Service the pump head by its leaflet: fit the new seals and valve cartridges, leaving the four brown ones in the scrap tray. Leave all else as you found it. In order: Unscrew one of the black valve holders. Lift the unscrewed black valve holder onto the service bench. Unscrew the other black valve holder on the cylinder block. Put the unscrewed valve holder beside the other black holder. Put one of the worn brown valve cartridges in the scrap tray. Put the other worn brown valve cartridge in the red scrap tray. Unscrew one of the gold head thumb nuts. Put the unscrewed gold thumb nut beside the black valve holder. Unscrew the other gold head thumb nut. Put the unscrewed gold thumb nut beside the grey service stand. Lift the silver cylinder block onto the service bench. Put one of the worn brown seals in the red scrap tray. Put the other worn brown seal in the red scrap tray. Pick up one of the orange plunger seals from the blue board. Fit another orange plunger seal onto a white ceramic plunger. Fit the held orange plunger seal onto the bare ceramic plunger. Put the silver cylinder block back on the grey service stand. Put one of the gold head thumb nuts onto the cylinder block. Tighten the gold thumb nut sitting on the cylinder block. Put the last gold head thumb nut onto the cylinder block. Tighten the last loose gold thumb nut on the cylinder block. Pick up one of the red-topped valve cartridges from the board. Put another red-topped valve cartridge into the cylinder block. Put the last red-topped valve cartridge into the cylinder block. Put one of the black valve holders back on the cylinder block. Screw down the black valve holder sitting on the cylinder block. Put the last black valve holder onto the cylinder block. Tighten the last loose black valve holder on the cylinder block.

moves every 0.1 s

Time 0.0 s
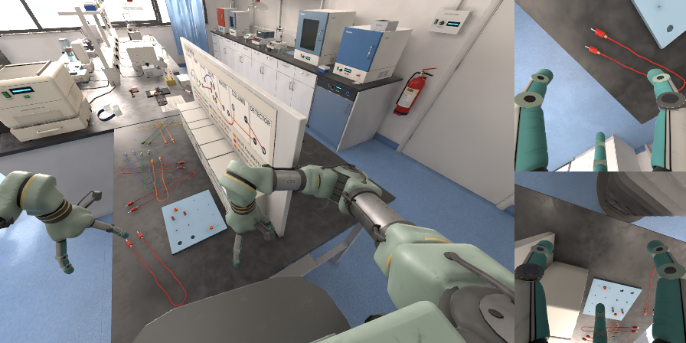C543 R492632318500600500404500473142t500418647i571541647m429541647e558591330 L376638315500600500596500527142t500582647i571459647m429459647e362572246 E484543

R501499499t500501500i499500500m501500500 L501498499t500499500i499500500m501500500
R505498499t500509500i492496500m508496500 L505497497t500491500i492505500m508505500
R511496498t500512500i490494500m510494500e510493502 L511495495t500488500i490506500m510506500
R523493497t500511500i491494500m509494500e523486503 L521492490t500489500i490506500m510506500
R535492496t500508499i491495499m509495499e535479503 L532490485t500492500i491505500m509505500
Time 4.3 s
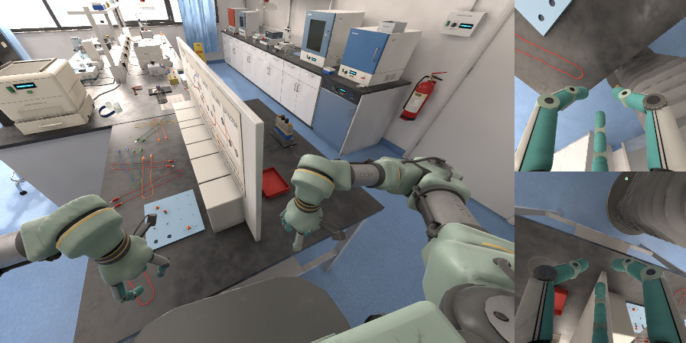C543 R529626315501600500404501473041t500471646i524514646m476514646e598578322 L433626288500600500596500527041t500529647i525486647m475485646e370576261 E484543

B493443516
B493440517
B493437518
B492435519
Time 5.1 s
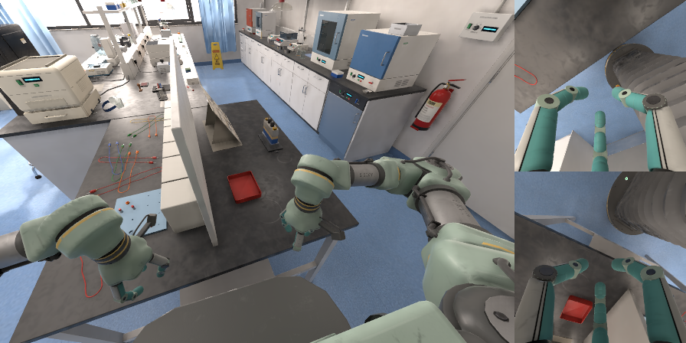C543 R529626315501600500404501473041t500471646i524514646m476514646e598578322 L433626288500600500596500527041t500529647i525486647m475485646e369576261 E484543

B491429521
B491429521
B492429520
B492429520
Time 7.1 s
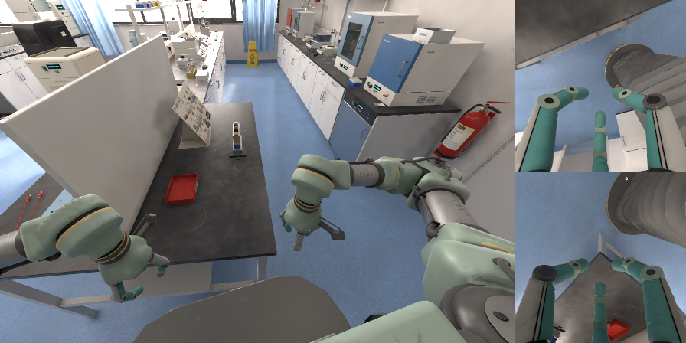C543 R528626315500600500404500473041t500471646i524514646m476514646e596578322 L432626288500600500596500527041t500529647i525486647m475485646e368576260 E484543

B499490503
B499495502
B500497502
B501495504
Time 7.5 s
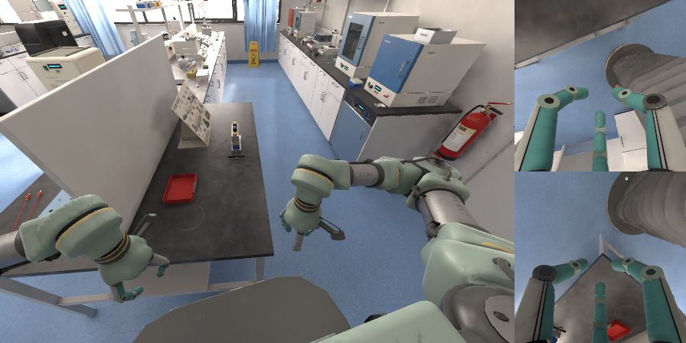C543 R528626315500600500404500473041t500471646i524514646m476514646e597578322 L432626288500600500596500527041t500529647i525486647m475485646e368576260 E484543

B502489509
B502483514
B503478518
B503473522
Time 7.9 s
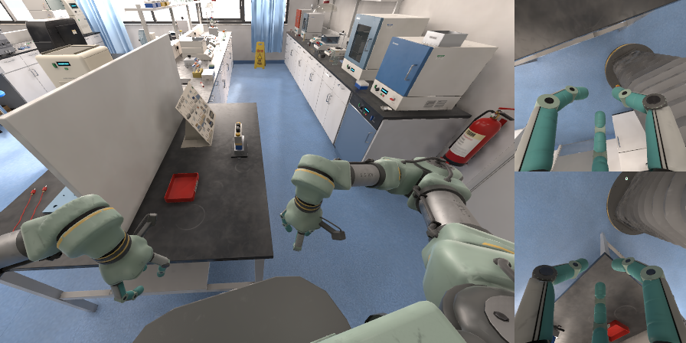C543 R529626315501600500404501473041t500471646i524514646m476514646e599578322 L433626288500600500596500527041t500529647i525486647m475485646e370576261 E484543

B504467527
B505462531
B507458534
L501499500 B507454538
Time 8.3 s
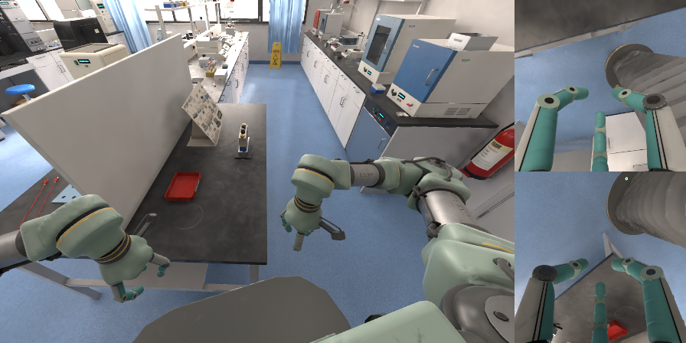C543 R529626315501600500404501473041t500471646i524514646m476514646e599578325 L433626288500600501596500527041t500529647i525486647m475485646e371576260 E484543

B508450542
B509446545
B509443547
B509440550
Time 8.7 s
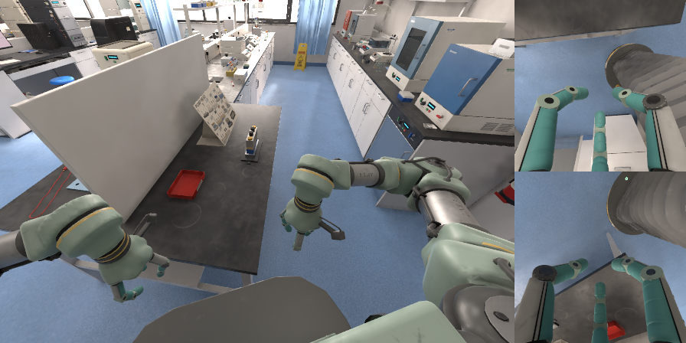C543 R529626315501600500404501473041t500471646i524514646m476514646e598578323 L433626288500600500596500527041t500529647i525486647m475485646e369576261 E484543

B510437552
B511434554
B511433555
B512432557
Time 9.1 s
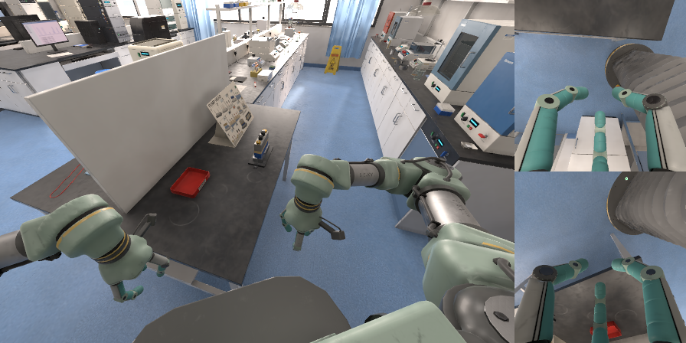C543 R529626315501600500404501473041t500471646i524514646m476514646e597578323 L433626288500600501596500527041t500529647i525486647m475485646e369576261 E484543

B512431558
B512430558
B512430557
B512430557
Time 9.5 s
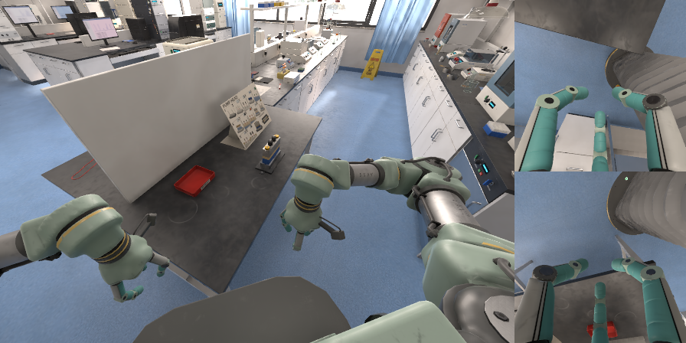C543 R529626315500600500404500473041t500471646i524514646m476514646e597578323 L432626288500600500596500527041t500529647i525486647m475485646e369576261 E484543

B511431557
B511433556
B511435554
B511437553
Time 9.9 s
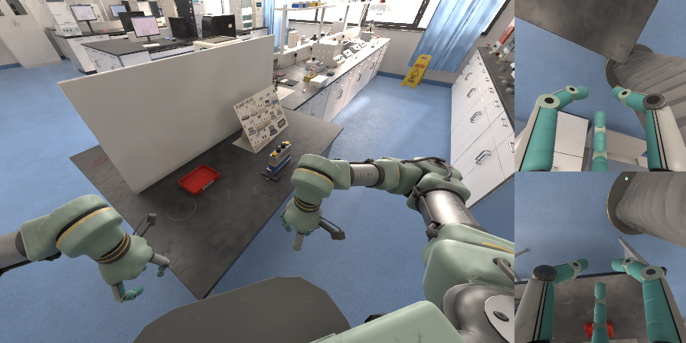C543 R528626315500600500404500473041t500471646i524514646m476514646e597578323 L432626288500600500596500527041t500529647i525486647m475485646e368576261 E484543

B510439551
B509442548
B508445545
B508449542
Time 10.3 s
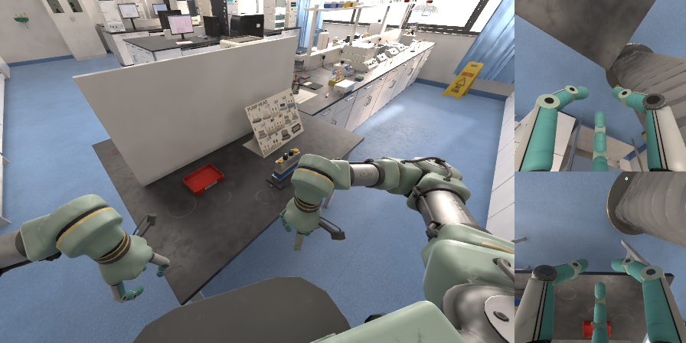C543 R529626315500600500404500473041t500471646i524514646m476514646e598578325 L432626288500600500596500527041t500529647i525486647m475485646e370576259 E484543

B507453539
B507458535
B506462531
B505467527
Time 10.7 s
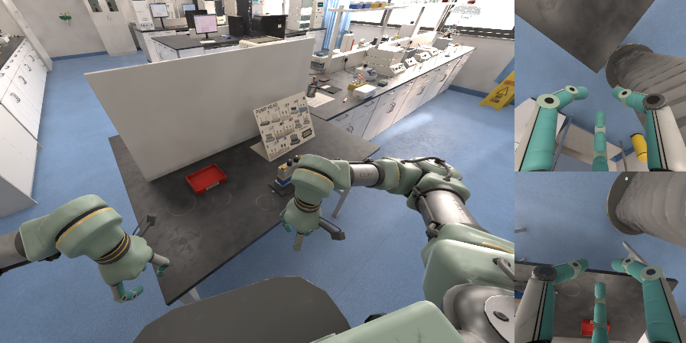C543 R528626315500600500404500473041t500471646i524514646m476514646e596578322 L432626288500600500596500527041t500529647i525486647m475485646e368576260 E484543

B504472523
B503477519
B502482515
B501488510
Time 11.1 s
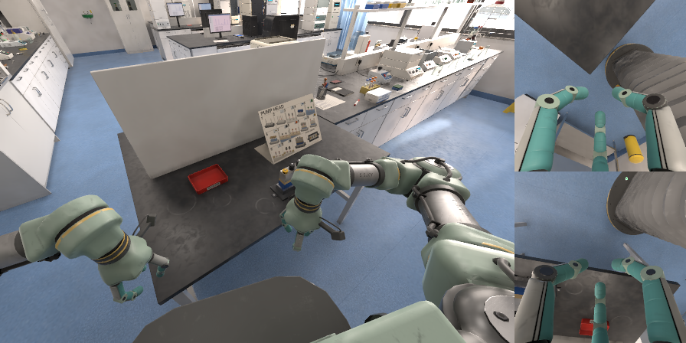C543 R528626315500600500404500473041t500471646i524514646m476514646e597578322 L432626287500600500596500527041t500529647i525486647m475485646e368576260 E484543

B501494505
hold
hold
hold
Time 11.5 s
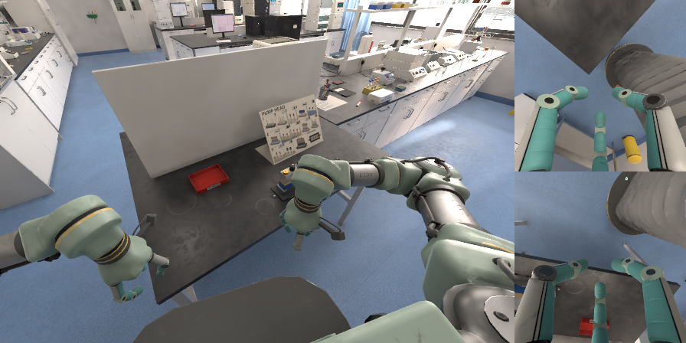C543 R529626315500600500404500473041t500471646i524514646m476514646e597578322 L432626288500600500596500527041t500529647i525486647m475485646e369576260 E484543

hold
hold
hold
B501498499
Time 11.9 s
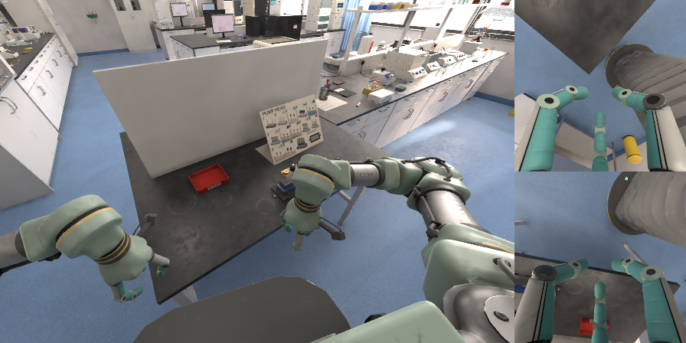C543 R529626315500600500404500473041t500471646i524514646m476514646e597578322 L433626288500600500596500527041t500529647i525486647m475485646e369576260 E484543

B505493497
B511485495
B516477492
B521469489
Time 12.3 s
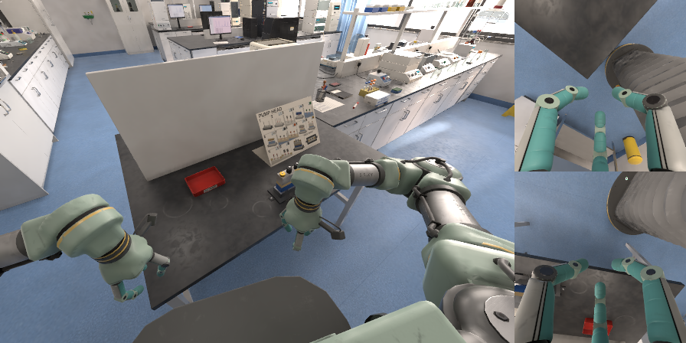C543 R529625316501600500404501473041t500471646i524514646m476514646e599578324 L433626289501600501596499527041t500529647i525486647m475485646e371576263 E484543

B526461485
B531455483
B534451482
B536447481
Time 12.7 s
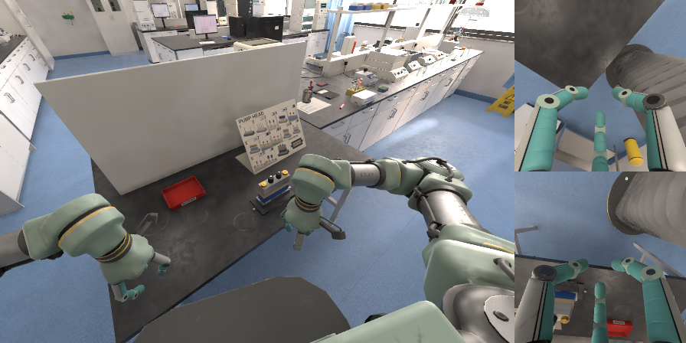C543 R529626315500600500404500473041t500471646i524514646m476514646e598578322 L433626288500600500596500527041t500529647i525486647m475485646e369576261 E484543

B538444480
B539442479
B539441478
B539442478
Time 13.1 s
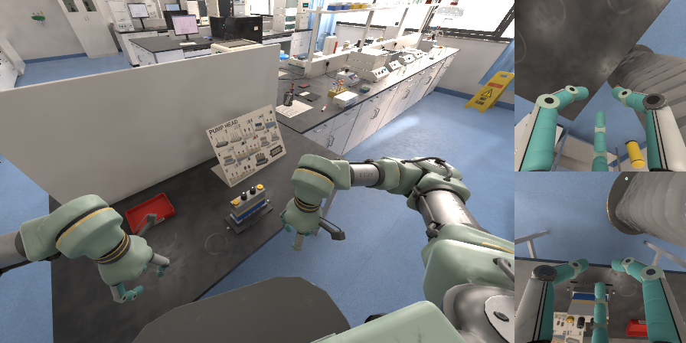C543 R529626315501600500404501473041t500471646i524514646m476514646e598578322 L433626288500600500596500527041t500529647i525486647m475485646e369576260 E484543

B538445479
B535448481
B532452483
B529458485
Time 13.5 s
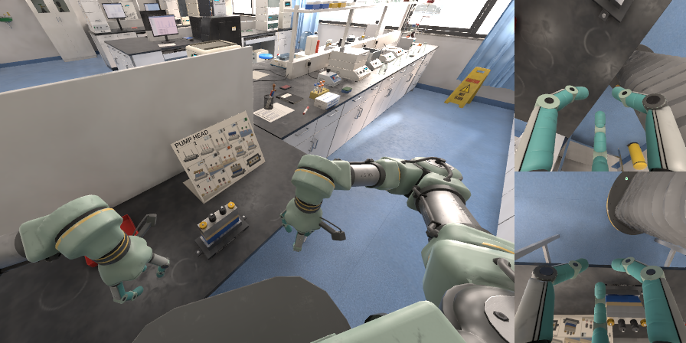C544 R529626314500600500404500473041t500471646i524514646m476514646e597578321 L432626287500600500596500527041t500529647i525486647m475485646e368576259 E484543

B525464487
B520471489
B514479492
B509487495
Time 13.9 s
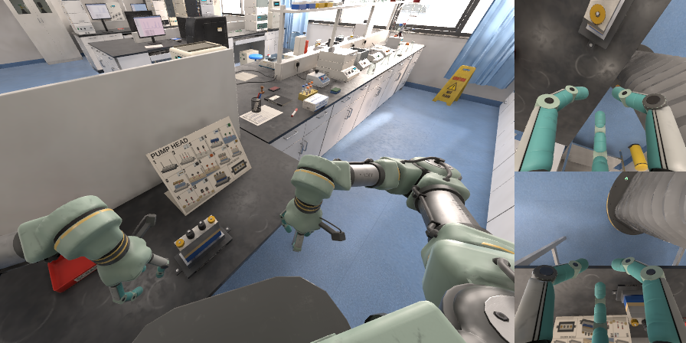C544 R528626314500600500404500473041t500471646i524514646m476514646e596578321 L432626287500600500596500527041t500529647i525486647m475485646e367576258 E484543

hold
hold
B500500500
hold
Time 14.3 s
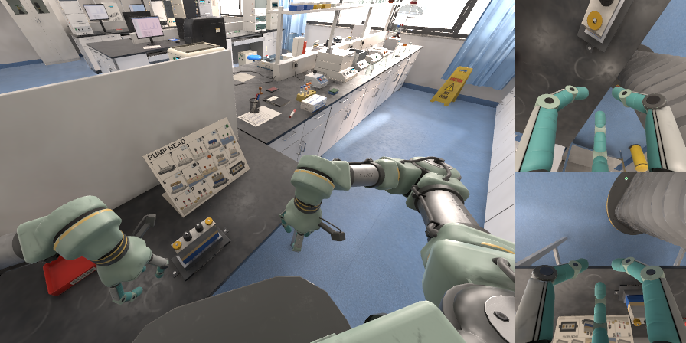C543 R529625315501600500404501473041t500471646i524514646m476514646e597578323 L432626287500600501596500527041t500529647i525486647m475485646e369576260 E484543

hold
Re500502501 Le500502502
R502499500e499503502 L502498500e500503503
Re499505503 Le500504503
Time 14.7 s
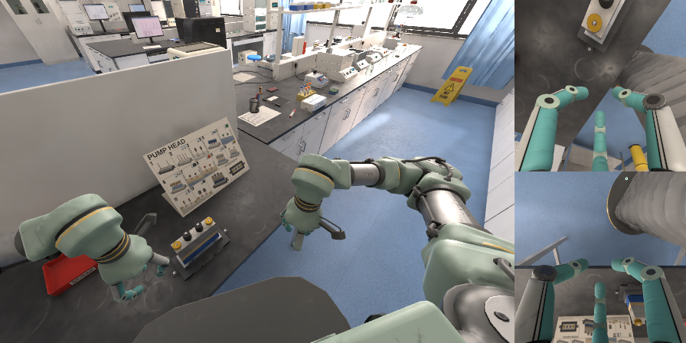C543 R529625315500600500404500473041t500471646i524514646m476514646e597578322 L432625288500600500596500527041t500529647i525486647m475485646e369575260 E484543

Re498505504 Le500505504
R499497498e497506504 Le500506504
Re497507505 Le500507505
Re497508505 L500498499e500508505
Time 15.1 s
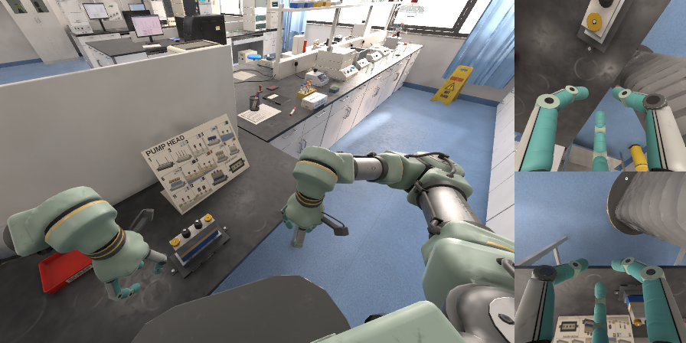C543 R529621315500600500404500473041t500471646i524514646m476514646e597575324 L433621288500600501596500527041t500529647i525486647m475485646e369573262 E484543

Re497509506 Le500509505
Re496510506 Le500510506
R500497499e496510506 Le501510506
Re496510505 Le501510506
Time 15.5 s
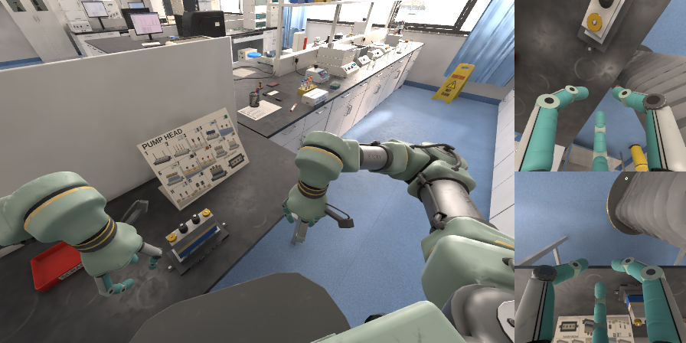C543 R529612315500600500404500473041t500471646i524514646m476514646e596570325 L433612288500600501596500527041t500529647i525486647m475485646e369567263 E484543

Re496509505 Le501508505
Re496509504 Le501508505
Re497508504 Le501508505
Re497508504 Le501509505
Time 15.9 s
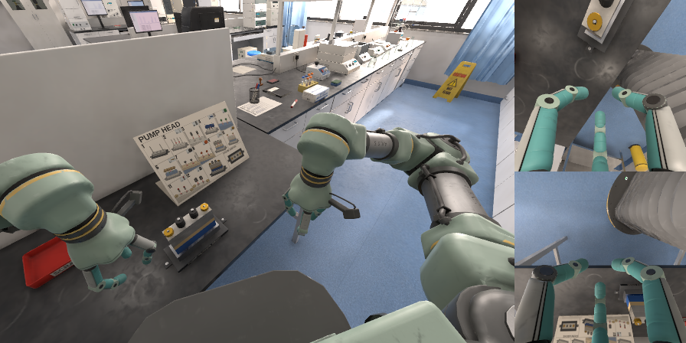C543 R529605315500600500404500473041t500471646i524514646m476514646e595566327 L433605288500600500596500527041t500529647i525486647m475485646e369563265 E484543

Re496509504 Le502509505
Re496510504 Le502510505
Re496509504 Le502510505
Re496510503 Le503510504
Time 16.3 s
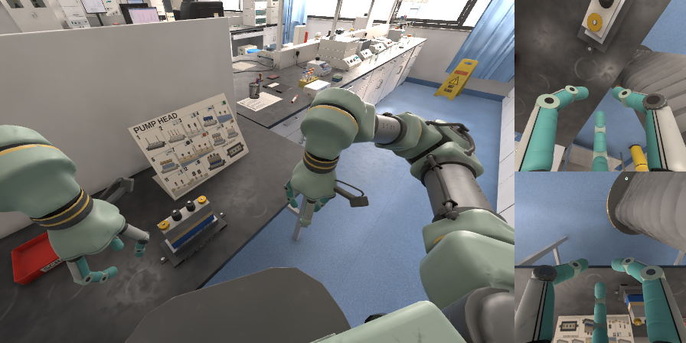C543 R529594315500600500404500473041t500471646i524514646m476514646e593558328 L433594288500600500596500527041t500529647i525486647m475485646e369556266 E484543

Re496509502 Le502509503
R500499499e497509502 Le502508502
Re497508501 Le502508502
R500500499e497508501 Le503508502
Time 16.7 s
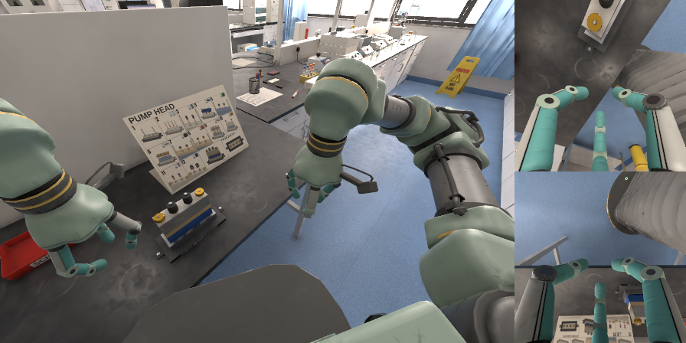C543 R529585315500600500404500473041t500471646i524514646m476514646e592552329 L433585288500600500596500527041t500529647i525486647m475485646e370549267 E484543

Re498507500 Le502507501
hold
Re499504500 L500500499e502505501
Re499503500 Le501504501
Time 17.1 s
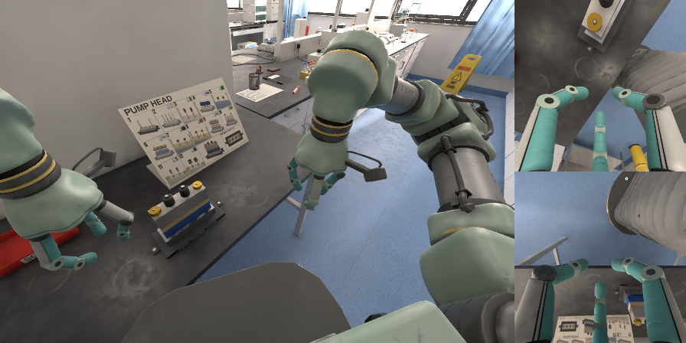C543 R529579315500600500404500473041t500471646i524514646m476514646e592547329 L433579288500600500596500527041t500529647i525486647m475485646e371545267 E484543

Re499504500 Le501504501
hold
hold
R500500498
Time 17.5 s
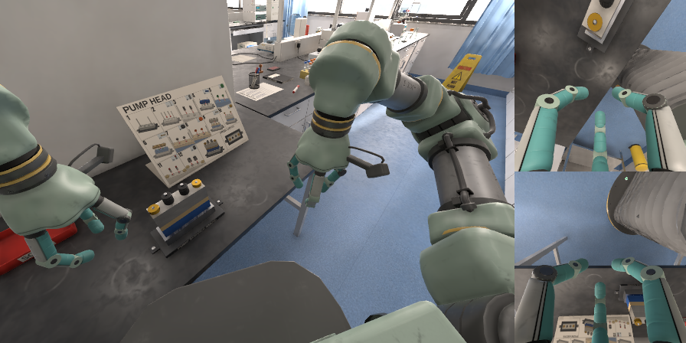C543 R529577315500600500404500473041t500471646i524514646m476514646e591546329 L432577288500600500596500527041t500529647i525486647m475485646e371544267 E484543

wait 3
E501500
E515501
E542502
E577504
